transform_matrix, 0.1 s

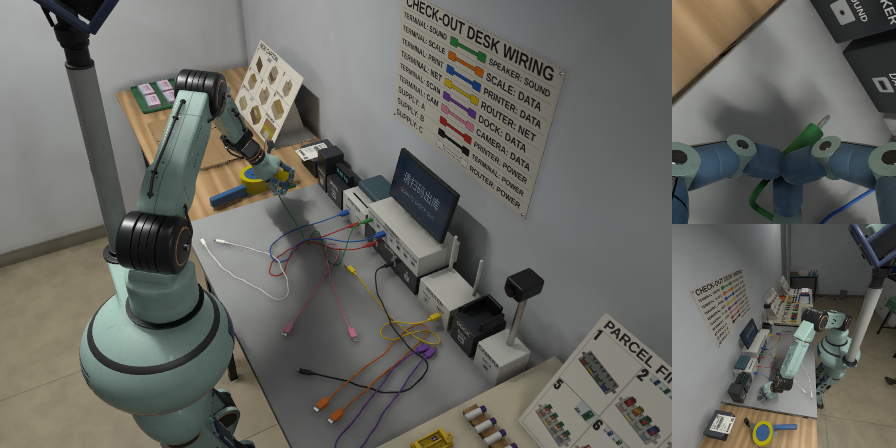R 463 443 68, 54 -11 -84, 26 -92 29, 1, tips 0 -8 133, 6 4 130, -7 7 134. Base. Camera -78 -919 1112, 36 68 -63, 88 -47 0
matrix: 0.802 0.265 0.535 0.463 0.376 -0.920 -0.108 0.443 0.464 0.288 -0.838 0.068; gripper: 0.001; thumb: 0.000 -0.008 0.133; index: 0.006 0.004 0.130; middle: -0.007 0.007 0.134
base: 0.000 0.000 0.000

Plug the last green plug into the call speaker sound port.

matrix: 0.762 0.350 0.546 0.496 0.446 -0.894 -0.050 0.464 0.470 0.282 -0.837 0.051; gripper: 0.000; thumb: 0.000 0.000 0.128; index: 0.001 0.001 0.127; middle: 0.002 -0.001 0.125
